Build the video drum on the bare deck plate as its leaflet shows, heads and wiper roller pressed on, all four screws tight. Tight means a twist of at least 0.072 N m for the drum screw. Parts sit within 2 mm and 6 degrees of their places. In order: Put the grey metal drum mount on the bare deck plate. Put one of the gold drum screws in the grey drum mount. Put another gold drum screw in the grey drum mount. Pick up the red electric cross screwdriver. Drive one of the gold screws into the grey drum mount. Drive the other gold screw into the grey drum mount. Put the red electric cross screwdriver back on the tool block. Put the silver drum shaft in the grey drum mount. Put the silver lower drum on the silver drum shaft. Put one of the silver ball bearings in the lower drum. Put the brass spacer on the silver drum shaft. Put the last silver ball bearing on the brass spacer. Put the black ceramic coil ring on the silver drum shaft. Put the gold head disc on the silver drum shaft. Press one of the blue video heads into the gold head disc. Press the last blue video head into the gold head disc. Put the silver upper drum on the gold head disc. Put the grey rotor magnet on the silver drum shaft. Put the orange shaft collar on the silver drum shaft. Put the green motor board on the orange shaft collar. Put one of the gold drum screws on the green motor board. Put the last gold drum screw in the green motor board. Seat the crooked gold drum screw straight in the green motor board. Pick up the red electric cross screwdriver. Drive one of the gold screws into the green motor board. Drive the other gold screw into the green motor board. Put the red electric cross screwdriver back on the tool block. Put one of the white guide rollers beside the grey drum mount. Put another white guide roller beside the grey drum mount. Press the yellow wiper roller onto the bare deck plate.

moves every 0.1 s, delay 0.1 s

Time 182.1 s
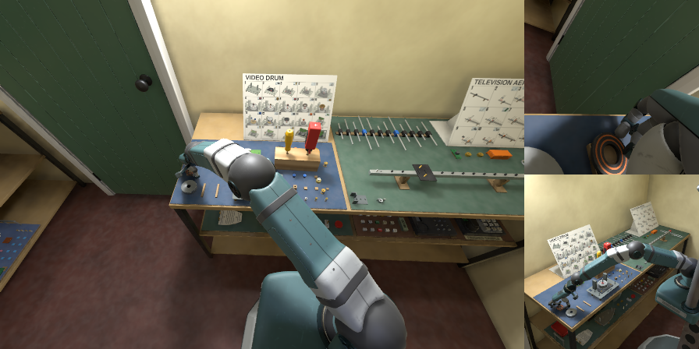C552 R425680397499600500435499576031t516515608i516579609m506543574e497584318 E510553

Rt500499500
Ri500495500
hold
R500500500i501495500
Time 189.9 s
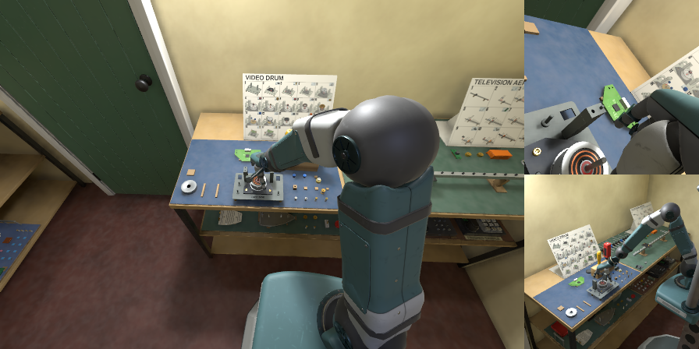C552 R499657375499600501464499593071t515488623i515605624m506543574e535538296 E510553

hold
hold
R503491499t500506502i500494502
R507482498499501500500t500507502i500489502
R516479495498503500500t500507501i500491501
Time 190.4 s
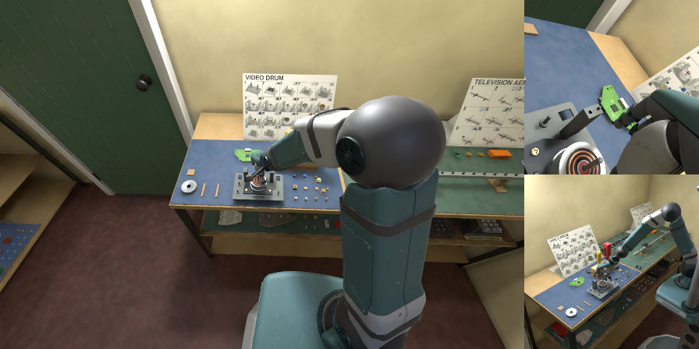C552 R501653375500600501464499593064t515492624i516599625m506543574e536537293 E510553

R524481494497505499500i500495500
R528485494497506499500i500496500
R530490494497507500500i500495500
R531494495497508500500
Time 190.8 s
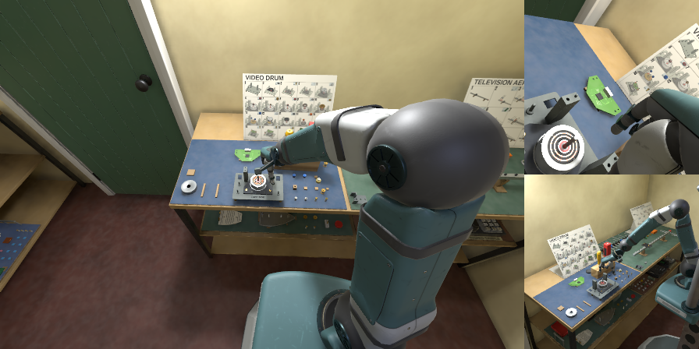C552 R511647372500600497473503596055t516497625i516592626m506543574e541533286 E510553

R532495496496508500500t500501499i500496500
R533497497496508499500t500504500i500495500
R533498499496508499500t500505500
R533499501496509500500t500505500i500495500
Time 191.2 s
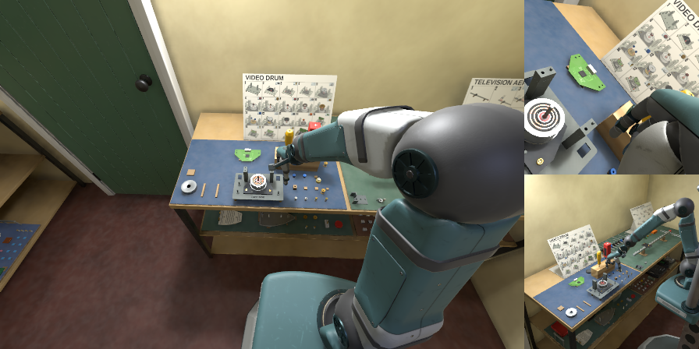C552 R524646370499600491485509598049t516500625i516586625m506543574e545532282 E510553

R532500502496509500500t500504500i500495500
R532501503496509500500t499504500i499495500
R532502505497509500500t499504500i499495500
R531503507497509500500t500504500i500495500
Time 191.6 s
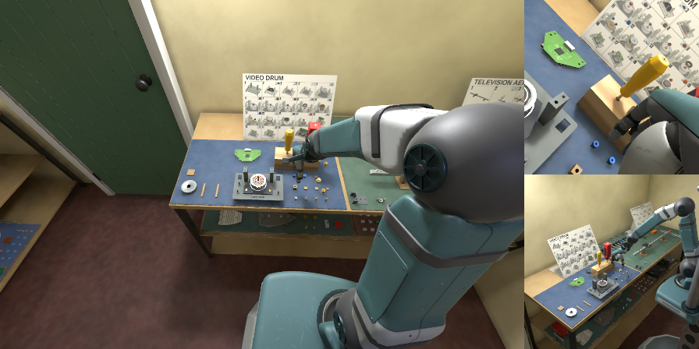C552 R537646371497599486498514599041t515505625i515580626m506543574e548532283 E510553

R530503509496509500500t500504500i500495500
R529504510496509501500t500504500i500495500
R529504512496508501500t500504500i500495500
R528505514496508501500t500504500i500494500
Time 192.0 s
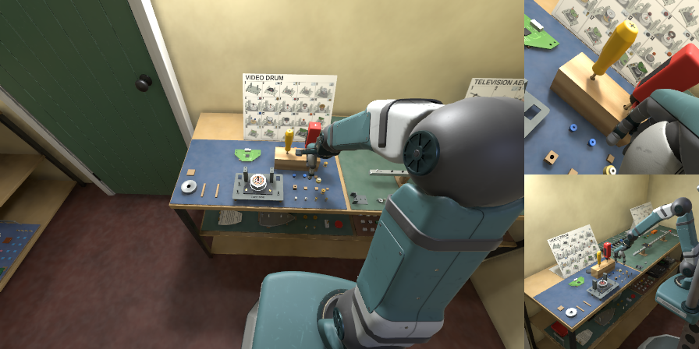C552 R549647375493598481511520597034t515510625i515574626m506543574e551534289 E510553

R526505515496508501500t500504500i500494500
R524505517497507501500t500505500i500494500
R523505518497507501500t500505500i500494500
R522506520497507501500t500505500i500494500
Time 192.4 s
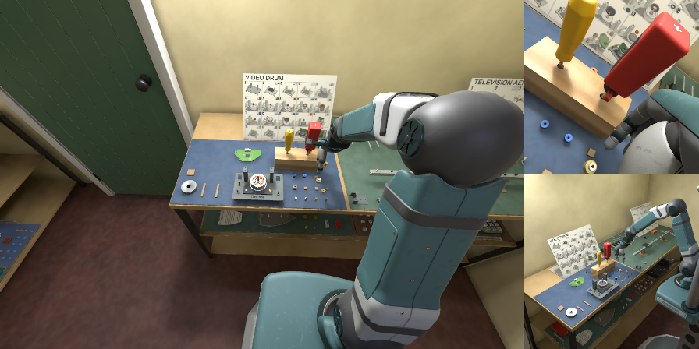C552 R558650382489597476521526594025t515515625i515567626m506543574e554538297 E510553

R520506521497507501500t500505500i500494500
R519506523497506501500t500505500i500494500
R518506524497506501500t500506500i500494500
R517507524497506502500t500506500i501494500
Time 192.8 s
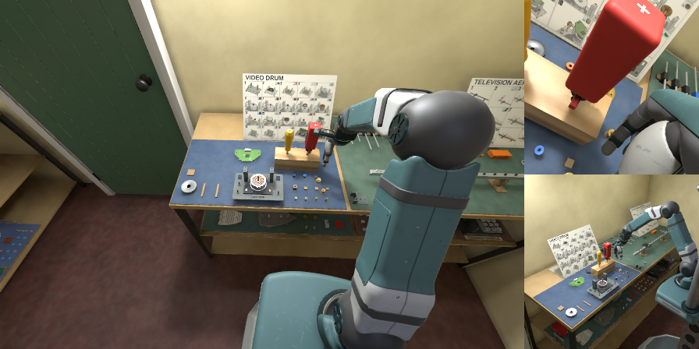C552 R566652391484595473530531590015t515521625i516560626m506543574e558544307 E510553

R515506525498506502500t500506500i501493500
R514506526498506502500t500506500i501493500
R513506527498505502500t500506500
R512507528498505502500t500506500
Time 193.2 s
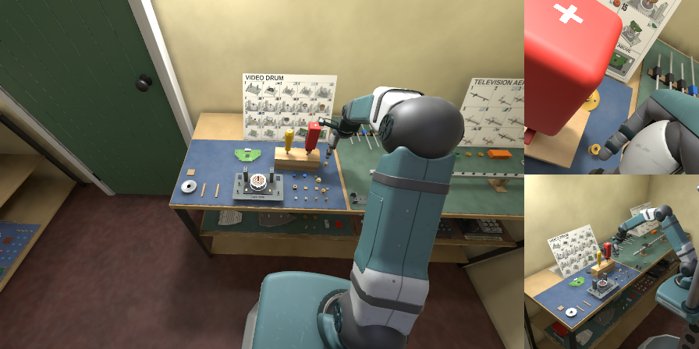C552 R572655403479593470536536586004t515528625i517552626m506543574e561552316 E510553

R511507529498506502500t500506500i500499500
R510507529498506502500t500506500
R509506528498505502500t500506499
R506505523499504501500t500506500
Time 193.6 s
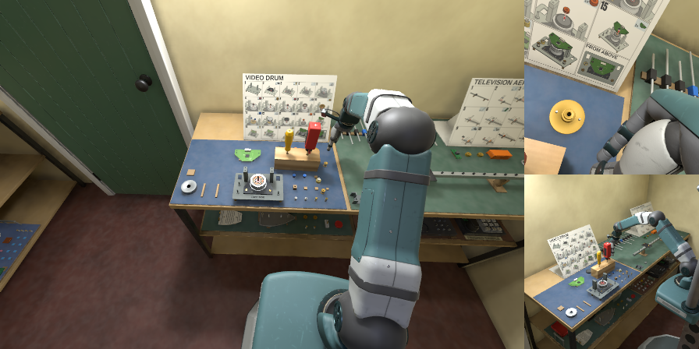C552 R576658415474591468542540581000t515536625i517550625m506543574e564564326 E510553

R504504516500503501500t500506500
R502502508t500505500
R501500503t500505499i500496499
Rt501508497i502492497m500500497
